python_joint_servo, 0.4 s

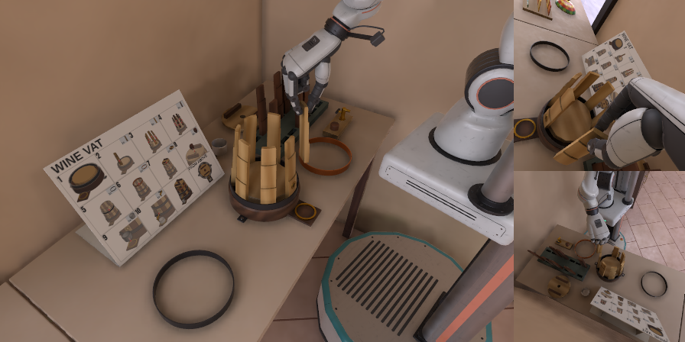R joints -20 -10 137 -127 -38 115, 408 231 1036, -1 -4 -100, 47 88 -4, 0, tips 21 53 176, 23 79 178, 9 64 89, -15 61 79, -31 60 72. Torso joints 573. Camera -69 865 1533, 53 -51 -68, -69 -72 0
arm.servo_j([-0.353, -0.176, 2.394, -2.211, -0.670, 2.002])
arm.gripper.move(0.000)
arm.move_thumb(0.021, 0.053, 0.176)
arm.move_index(0.023, 0.079, 0.178)
arm.move_middle(0.009, 0.064, 0.089)
arm.move_ring(-0.015, 0.061, 0.079)
arm.move_little(-0.031, 0.060, 0.072)
torso.move(0.573)

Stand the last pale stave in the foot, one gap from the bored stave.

arm.servo_j([-0.459, -0.113, 2.355, -2.211, -0.604, 2.030])
arm.move_thumb(0.022, 0.068, 0.172)
arm.move_index(0.025, 0.065, 0.173)
arm.move_ring(-0.015, 0.062, 0.079)
arm.move_little(-0.030, 0.059, 0.073)
